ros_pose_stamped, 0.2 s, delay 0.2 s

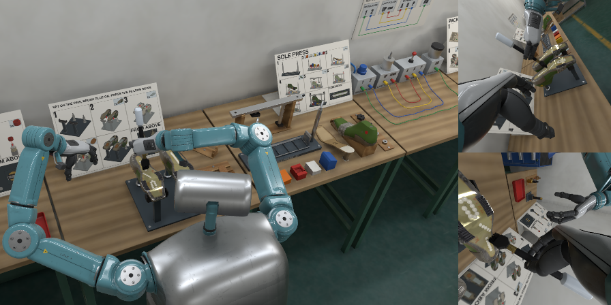R 548 45 298, 79 -15 -59, 14 99 -7, 8, tips 16 33 124, 21 58 125, 4 56 126. L 515 259 292, 0 0 -100, -42 91 0, 85, tips 15 3 125, 21 -97 125, 4 -97 125. Base. Camera -572 400 1433, 60 -38 -70, -45 -89 9
right_pose: {position: {x: 0.5484, y: 0.0451, z: 0.2978}, orientation: {x: 0.047, y: 0.891, z: -0.061, w: 0.447}}
right_gripper: {position: 0.0083}
right_thumb: {thumb_x: 0.0155, thumb_y: 0.0334, thumb_z: 0.1244}
right_index: {index_x: 0.0211, index_y: 0.0578, index_z: 0.1251}
right_middle: {middle_x: 0.0041, middle_y: 0.0556, middle_z: 0.1257}
left_pose: {position: {x: 0.5147, y: 0.2595, z: 0.2924}, orientation: {x: 0.214, y: -0.977, z: -0.001, w: 0.001}}
left_gripper: {position: 0.0852}
left_thumb: {thumb_x: 0.0154, thumb_y: 0.0031, thumb_z: 0.1246}
left_index: {index_x: 0.0208, index_y: -0.0969, index_z: 0.1254}
left_middle: {middle_x: 0.0036, middle_y: -0.0975, middle_z: 0.1252}
base: {forward: 0.0000, left: 0.0000, turn_left: 0.000}

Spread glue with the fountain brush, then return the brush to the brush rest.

right_pose: {position: {x: 0.5479, y: 0.0470, z: 0.2897}, orientation: {x: 0.047, y: 0.891, z: -0.061, w: 0.447}}
right_gripper: {position: 0.0000}
right_thumb: {thumb_x: 0.0174, thumb_y: 0.0480, thumb_z: 0.1199}
right_index: {index_x: 0.0202, index_y: 0.0452, index_z: 0.1202}
right_middle: {middle_x: 0.0045, middle_y: 0.0514, middle_z: 0.1240}
left_pose: {position: {x: 0.5146, y: 0.2595, z: 0.2924}, orientation: {x: 0.214, y: -0.977, z: -0.001, w: 0.001}}
left_thumb: {thumb_x: 0.0153, thumb_y: 0.0031, thumb_z: 0.1245}
left_index: {index_x: 0.0207, index_y: -0.0967, index_z: 0.1254}
left_middle: {middle_x: 0.0036, middle_y: -0.0976, middle_z: 0.1250}
